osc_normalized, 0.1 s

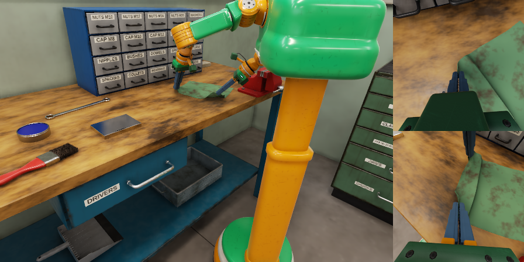R 229 232 919, 12 69 -72, 99 -17 1, 2. L 289 427 919, 28 22 -94, 62 -79 0, 2. Camera -830 361 1293, 88 -3 -48, -1 -100 4

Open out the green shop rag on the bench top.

[-0.020, 0.006, -0.018, 0.006, -0.005, 0.017, 0.98, -0.023, 0.010, -0.021, 0.000, 0.000, 0.000, 0.96]
